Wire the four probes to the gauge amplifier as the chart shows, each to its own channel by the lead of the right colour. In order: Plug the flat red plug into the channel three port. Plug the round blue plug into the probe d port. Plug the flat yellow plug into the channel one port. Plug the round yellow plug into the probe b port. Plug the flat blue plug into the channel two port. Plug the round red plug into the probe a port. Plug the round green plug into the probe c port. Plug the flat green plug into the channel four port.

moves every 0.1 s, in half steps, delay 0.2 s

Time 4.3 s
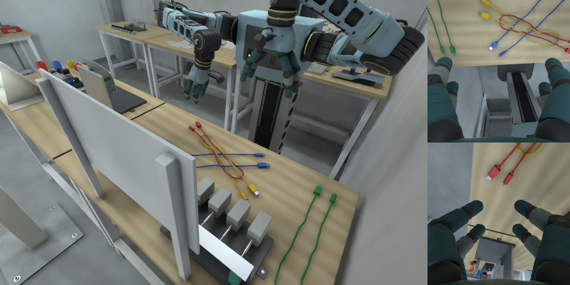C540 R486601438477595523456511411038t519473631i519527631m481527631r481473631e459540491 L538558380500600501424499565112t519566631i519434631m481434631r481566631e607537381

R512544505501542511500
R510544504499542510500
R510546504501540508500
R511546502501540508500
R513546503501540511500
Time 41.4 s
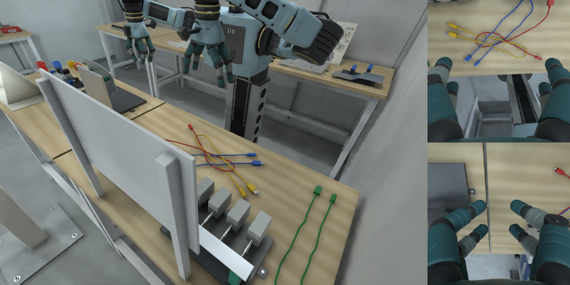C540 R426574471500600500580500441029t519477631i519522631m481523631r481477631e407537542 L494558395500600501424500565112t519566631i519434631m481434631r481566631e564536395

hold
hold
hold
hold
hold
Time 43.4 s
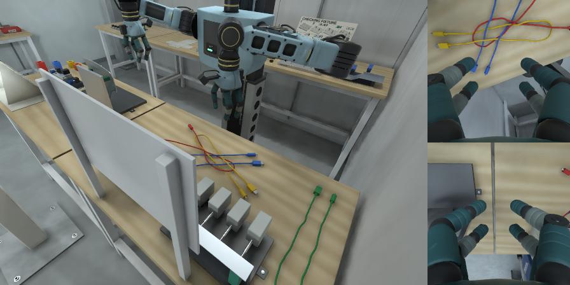C540 R425574471499600500580500441029t519477631i519522631m481523631r481477631e406537543 L516593397501600501460499592050t519532631i519466632m481466632r481534631e593550402

L561590506500534500500t500495500i500506500m500506500r500494500
L561590506500534500500i500502499m500502499r500498499
L558590506500532500500t500493499i500507498m500507498r500493498
L549586506500524500500t500499500i500502500m500502500r500498500
L536580505
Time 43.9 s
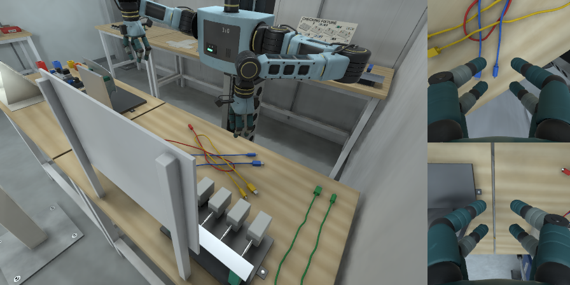C540 R425574471499600500580500441029t519477631i519522631m481523631r481477631e406537543 L529613398500600501485499599028t519522631i519477631m481477631r481523631e606555410

L523564504t500502500
L514548502
L507526501
hold
hold
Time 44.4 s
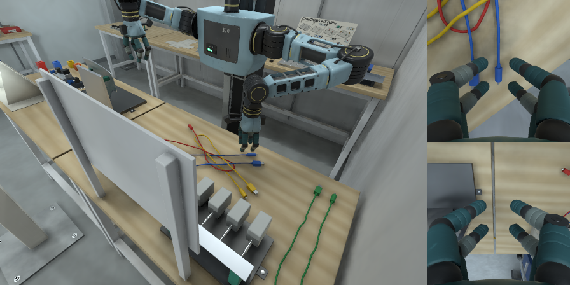C540 R425574471499600500580501441029t519477631i519522631m481523631r481477631e406537543 L535628398500600502493498600026t519521631i519479631m481479631r481521631e608556413

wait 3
L500498503
hold
hold
L497508503
L496518504
L495526503
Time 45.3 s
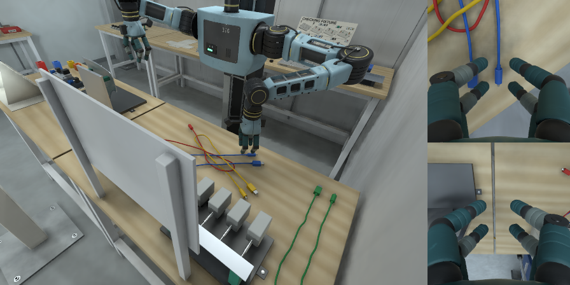C540 R425574471499600500580501441029t519477631i519522631m481523631r481477631e406537543 L535629398500600501493499600026t519521631i519479631m481479631r481521631e608557413

L499530501
L499528501
L500526503
L501520501
L501514501
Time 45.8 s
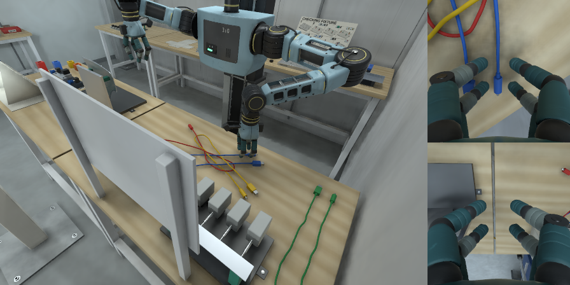C540 R425574471499600500580501441029t519477631i519522631m481523631r481477631e406537543 L534636398501600502493498600026t519521631i519479631m481479631r481521631e607558411

L501510501
hold
hold
hold
hold
Lt500495500i500506500m500506500r500494500
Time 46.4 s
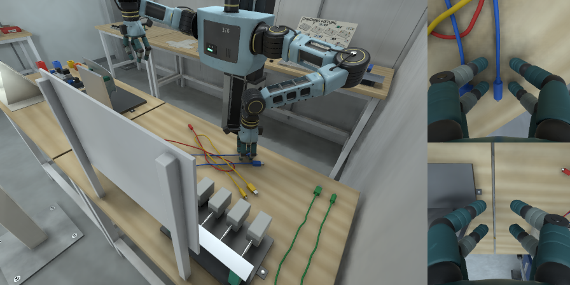C540 R425574471499600500580501441029t519477631i519522631m481523631r481477631e406537543 L534637398500600501493499600026t519521631i519479631m481479631r481521631e606558411

hold
Lt500495500r500494500
Lt500495500i500506500m500506500r500494500
Lt500495500i500506500m500506500r500494500
Lt500495500i500506500m500506500r500494500
Lt500498499i500504498m500505498r500496498
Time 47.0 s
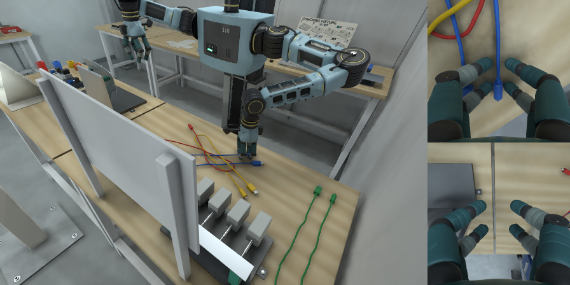C540 R425574471499600500580501441029t519477631i519522631m481523631r481477631e406537543 L534637398500600501493499600010t519513631i519486631m481485632r481513632e606558411

L500502503t500493496i500512494m500514493r500486493
Lt500485493i500522488m500526487r500475487
Lt500483492i500525486m500530484r500470484
Lt500481491i500528483m500533481r500468481
Lt500481490r500468480
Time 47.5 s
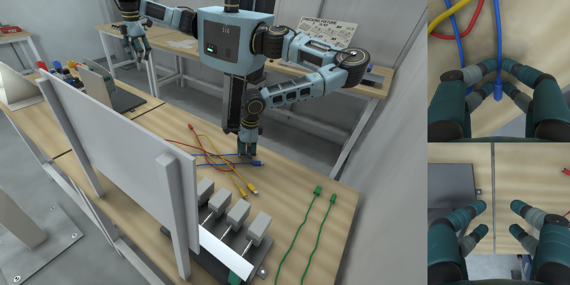C540 R425574471499600500580501441029t519477631i519522631m481523631r481477631e406537543 L534637398500600501493499600001t519509630i519492630m481488631r481511631e606558411

Lt500482490m500532481r500469481
Lt500483491i500526484m500530482r500470482
Li500525485m500530483r500470483
Lt500484492m500529484r500471484
Li500525486
hold
Li500524486
Lm500528484r500472484
L500496503t500485492m500528485
L500490503i500523487r500473485
L500480503m500527485
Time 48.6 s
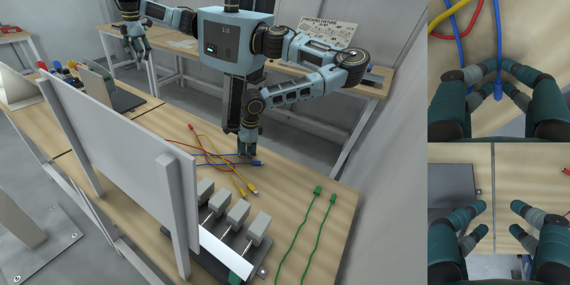C540 R425574471499600500580501441029t519477631i519522631m481523631r481477631e406537543 L534637398501600501493499600001t519509630i519492630m481488631r481511631e606558411

L500472503
L497468500499492499500
L496466499500484500500
L491464495500472500500
L490462494500462500500
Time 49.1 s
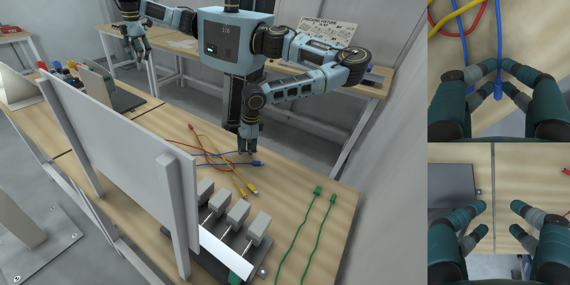C540 R425574471499600500580501441029t519477631i519522631m481523631r481477631e406537543 L534632398500600501489499599001t519509630i519492630m481488631r481511631e607557411

L488460495500456500500
L488460495500454500500
L490462494500454500500
L490466494500454500500
L490472494500454500500
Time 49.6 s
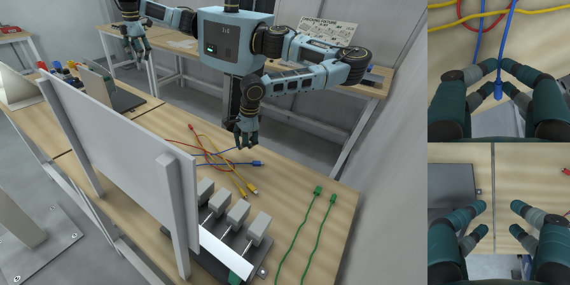C540 R425574471499600500580501441029t519477631i519522631m481523631r481477631e406537543 L531623396500600501456499590001t519509630i519492630m481488631r481511631e606556410

L491478495500454500500
L491482495500454500500
L493484496500454500500
L490486496500454500500e488492489
L490488496499454499500
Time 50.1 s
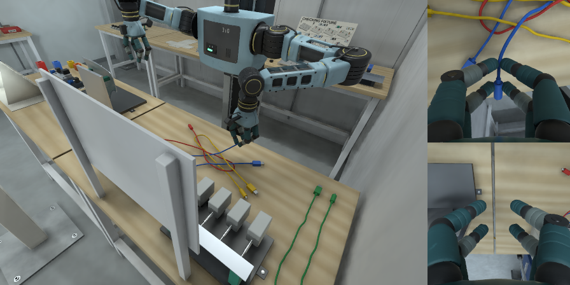C540 R425574471499600500580501441029t519477631i519522631m481523631r481477631e406537543 L529619395499600501430499571001t519509630i519492630m481488631r481511631e604556409

L490488496499454499500
L491488495500456500500
L491486495500456500500
L491488495500454500500
L493488496500454500500
